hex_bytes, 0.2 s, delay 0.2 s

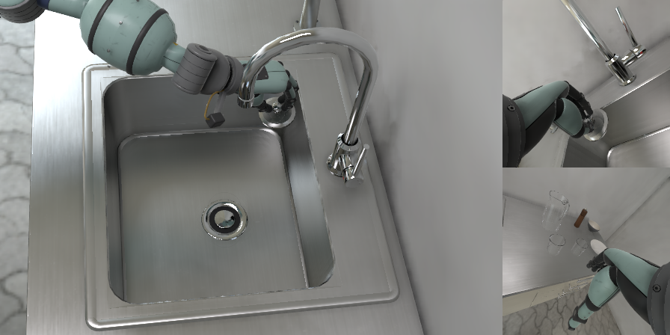R -328 885 233, 0 100 0, 79 0 -61, 96, tips 15 -12 123, 21 106 124, 4 106 125, -13 107 122. L 126 1076 834, 24 95 21, -91 30 -28, 13, tips 15 -33 124, 24 -61 125, 6 -60 125, -10 -43 56. Camera 2036, 6 84 54, 100 -8 0

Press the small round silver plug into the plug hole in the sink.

80080080080080080000080080080080080080080080080080080080091299D8ED7837B8779FFF8067B47DE7F68297F27F581C7F3800800800
